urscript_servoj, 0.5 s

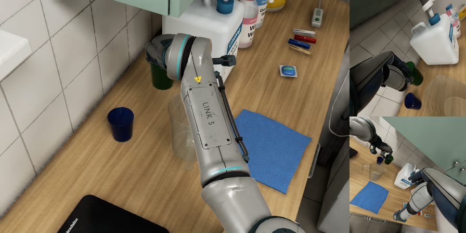R joints 170 34 51 86 -22 -95 60, 480 -138 431, 0 0 -100, 99 12 0, 93, tips 15 -10 122, 21 103 119, 4 105 123, -13 105 119, -28 101 98. L joints 108 29 84 63 -69 -56 23, 740 73 222, 24 -13 -96, -84 46 -27, 1, tips 15 -40 121, 23 -57 122, 6 -54 122, -8 -29 65, -17 -31 57. Torso joints 780. Camera 285 568 812, 44 -50 -74, -73 -68 3
servoj([2.9596, 0.5899, 0.8820, 1.5015, -0.3901, -1.6662, 1.0515]) # right
rq_move(0) # right
set_thumb([0.015, -0.010, 0.122]) # right
set_index([0.021, 0.103, 0.119]) # right
set_middle([0.004, 0.105, 0.123]) # right
set_ring([-0.013, 0.105, 0.119]) # right
set_little([-0.028, 0.101, 0.098]) # right
servoj([1.8878, 0.5087, 1.4735, 1.1042, -1.1965, -0.9701, 0.3929]) # left
rq_move(252) # left
set_thumb([0.015, -0.040, 0.121]) # left
set_index([0.023, -0.057, 0.122]) # left
set_middle([0.006, -0.054, 0.122]) # left
set_ring([-0.008, -0.029, 0.065]) # left
set_little([-0.017, -0.031, 0.057]) # left
set_torso([0.780])

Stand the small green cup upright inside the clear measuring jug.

servoj([2.9591, 0.5911, 0.8812, 1.5039, -0.3927, -1.6640, 1.0512]) # right
servoj([2.0009, 0.7359, 1.4387, 1.5524, -1.2702, -1.0476, 0.6758]) # left
rq_move(255) # left
set_thumb([0.016, -0.048, 0.119]) # left
set_index([0.023, -0.053, 0.121]) # left
set_middle([0.006, -0.051, 0.121]) # left
set_ring([-0.008, -0.029, 0.063]) # left
set_little([-0.017, -0.030, 0.058]) # left
